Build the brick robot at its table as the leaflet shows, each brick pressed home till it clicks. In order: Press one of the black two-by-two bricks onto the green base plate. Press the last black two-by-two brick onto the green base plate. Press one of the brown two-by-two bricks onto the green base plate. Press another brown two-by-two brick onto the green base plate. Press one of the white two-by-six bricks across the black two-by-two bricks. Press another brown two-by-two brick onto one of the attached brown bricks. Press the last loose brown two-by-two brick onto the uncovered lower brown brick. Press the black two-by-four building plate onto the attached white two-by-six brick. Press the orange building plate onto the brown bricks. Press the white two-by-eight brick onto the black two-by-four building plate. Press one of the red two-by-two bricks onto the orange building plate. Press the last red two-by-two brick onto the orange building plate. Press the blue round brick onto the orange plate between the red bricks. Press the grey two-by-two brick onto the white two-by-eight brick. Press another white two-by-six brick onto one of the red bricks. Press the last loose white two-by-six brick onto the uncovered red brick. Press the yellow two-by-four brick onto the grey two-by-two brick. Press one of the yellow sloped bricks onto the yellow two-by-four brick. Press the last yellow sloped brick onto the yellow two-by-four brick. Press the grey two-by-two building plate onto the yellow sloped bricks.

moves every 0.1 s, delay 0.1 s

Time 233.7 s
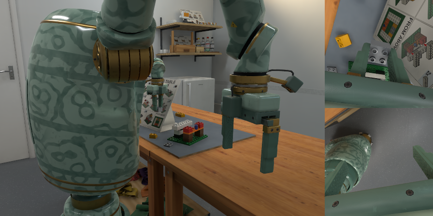C512 R539549358499600500530501405110e502443322 L496566552500600500566500575030e423499564

L543497467
L542499467500499499500
L540501469500498499500
L535504473e544505497
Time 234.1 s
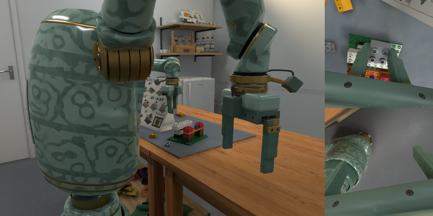C512 R539549358499600500530501405110e502443322 L514565538500600500565500576030e445504567

L527507479
L516512487
L507515494
L502510498
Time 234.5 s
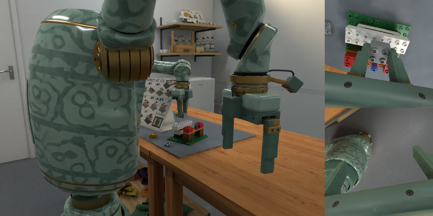C512 R539549358499600500530501405110e502443322 L524569530500600500564500577030e461506565

L500504500
hold
L499499500500499500500
hold
